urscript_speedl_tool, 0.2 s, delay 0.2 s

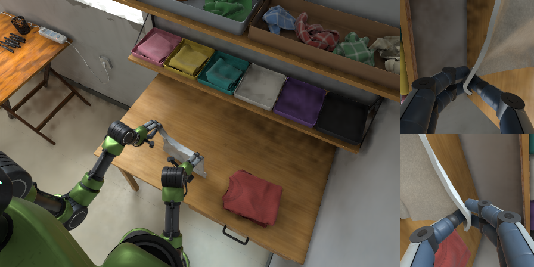R 3 1009 464, 51 44 74, 40 -88 25, 0, tips 0 -7 146, 12 5 148, -12 6 147. L -183 1008 620, 57 45 68, -29 89 -35, 0, tips 0 6 146, 12 -5 146, -12 -4 146. Base. Camera 2017, 1 86 50, 100 -1 0

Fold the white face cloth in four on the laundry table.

speedl(in_tool([-0.008, -0.021, 0.094, 0.09, -0.01, 0.01]), a=5) # right
rq_move(255) # right
set_thumb([0.000, 0.000, 0.000]) # right
set_index([0.000, 0.000, 0.000]) # right
set_middle([0.000, 0.000, 0.000]) # right
speedl(in_tool([0.002, 0.024, 0.090, -0.09, 0.00, 0.00]), a=5) # left
rq_move(255) # left
set_thumb([0.000, 0.000, 0.000]) # left
set_index([0.000, 0.000, 0.000]) # left
set_middle([0.000, 0.000, 0.000]) # left
set_base([0.000, 0.000, 0.00])
